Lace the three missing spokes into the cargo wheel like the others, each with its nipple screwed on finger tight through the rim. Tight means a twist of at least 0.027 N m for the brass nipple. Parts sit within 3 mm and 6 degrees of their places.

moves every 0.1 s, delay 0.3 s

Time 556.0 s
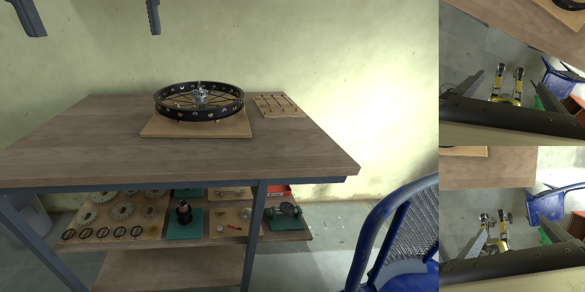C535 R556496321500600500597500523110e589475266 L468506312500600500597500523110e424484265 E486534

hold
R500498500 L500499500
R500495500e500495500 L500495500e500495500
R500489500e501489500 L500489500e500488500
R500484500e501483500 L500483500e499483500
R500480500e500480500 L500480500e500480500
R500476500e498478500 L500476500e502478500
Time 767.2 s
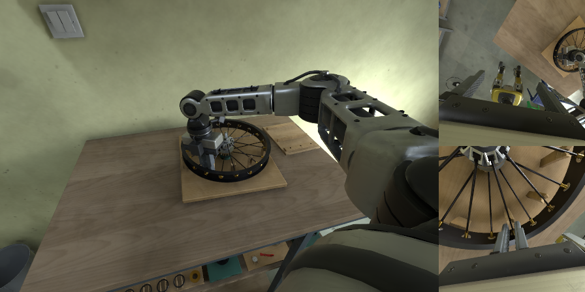C540 R494613355520597484586475455012e553544337 L435504290500600500578500562110e415483229 E461539

R499501500506498511500
R499502501512496526500
R498502501515495533500
R498501501516495536500
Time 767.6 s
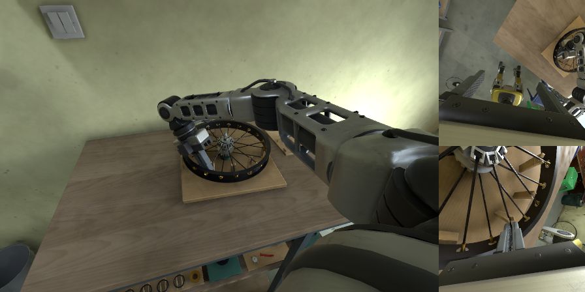C540 R494612355544585472573447457004e530547337 L435505290500600500578500562110e415482229 E461539

R498502501517494538500e575496484
R497501501519493541500e574496475
R497500501518493539500
R498499501515494532500
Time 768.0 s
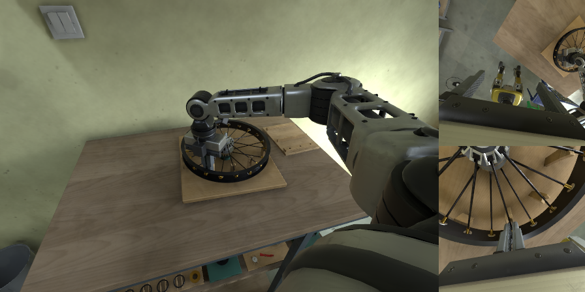C540 R493612355506600493589492456004e558544336 L435505290500600500578500562110e414483230 E461539

R498499500508497518515
R500500499498501496508
R501502500489504477500
R502502500483506465500
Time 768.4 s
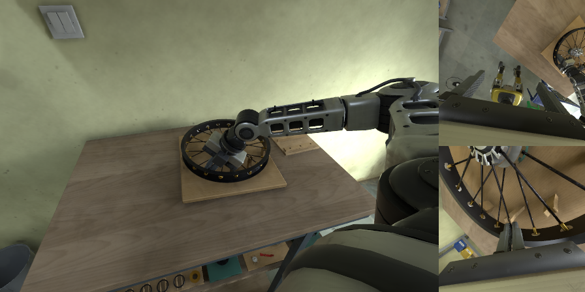C540 R493612355449584517579554472007e584543325 L435505290500600500578500562110e414482229 E461539

R503501499481507459500e430500530
R503500499481507459500
R503498500482506461500
R502498499483506463500
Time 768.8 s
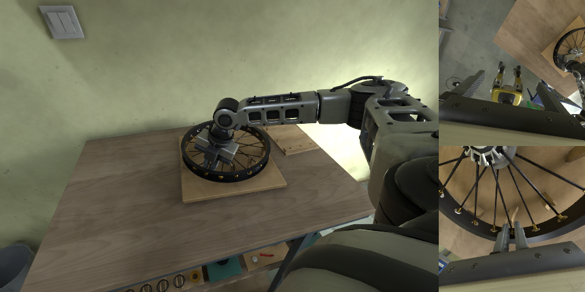C540 R493613355482598503590517460012e574544331 L435504290500600500578500562110e415482230 E461539

R501498499486505468500
R500498499490503477488
R500499499499500497500
R499501500508497517500
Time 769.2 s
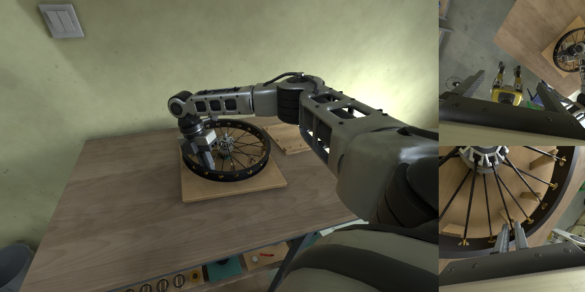C540 R494612355535590476579457456012e542544338 L435504290500600500578500562110e415482230 E461539

R498502501514495529500
R498502501516495534500e573490498
R497501501517494537500
R497501502518493540500
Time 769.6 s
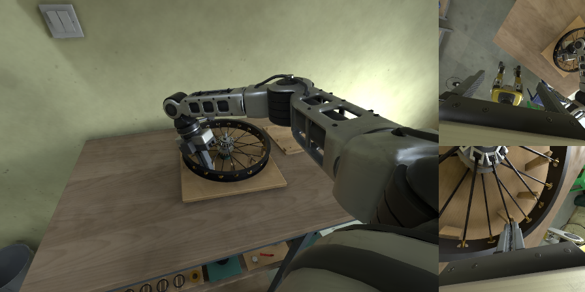C540 R494612355537590475578456456004e537545338 L435504290500600500578500562110e415482230 E461539

R497500501519493542500
R497500501517494537500
R498499500513495528514
R499500500504498509508
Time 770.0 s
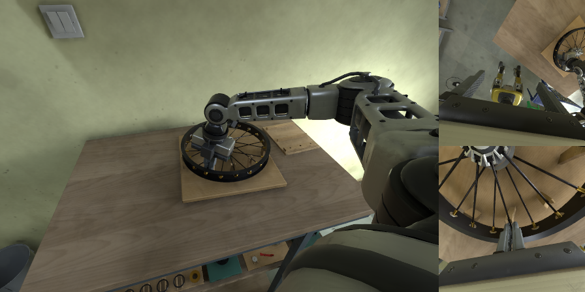C540 R493612356477597506589524462004e569543333 L435504290500600500578500562110e415482230 E461539

R500501499494502487500
R501503499486505471500
R502503499481507461500e438501530
R502502499481507458500e425499528
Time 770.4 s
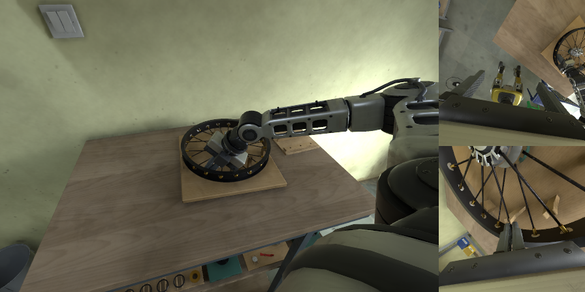C540 R492611356449584517579554472004e586542324 L435504290500600500578500562110e415482230 E461539

R502499499482506460500e423500520
R503498498483506462500e424503510
R502497499485506466500
R501498499486505470500
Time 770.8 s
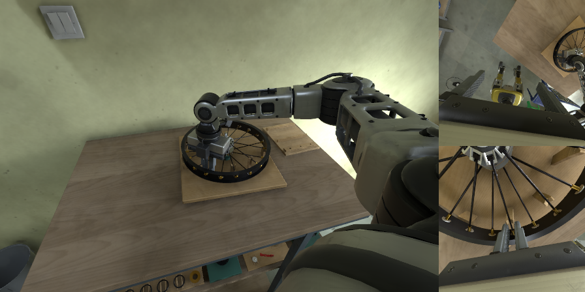C540 R493613355497600496590502457012e562544335 L435505290500600500578500562110e415482229 E461539

R501499499493502484488
R499499500503499506500
R499501502512496524500
R498501502515495532500
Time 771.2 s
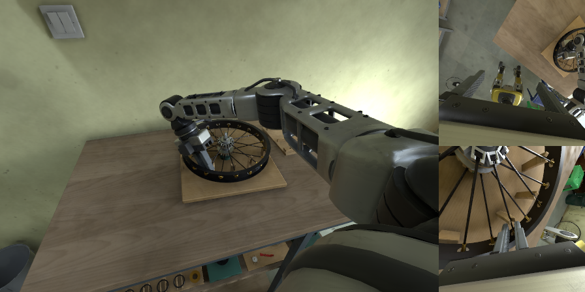C540 R494613355546584470572445457012e532546337 L435504290500600500578500562110e415482229 E461539

R498501502516495535500
R498500502518494538500
R498500502519493541500
R498498501519493541500
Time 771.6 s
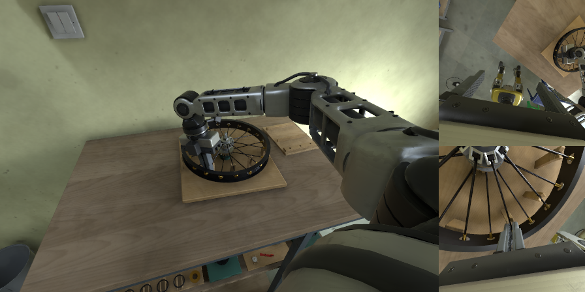C540 R494612355516598487587480455004e548544338 L435504290500600500578500562110e415482230 E461539

R499498500516494535500
R499498499510496523515
R500499499500500501508
R501500500491503481500e475500516
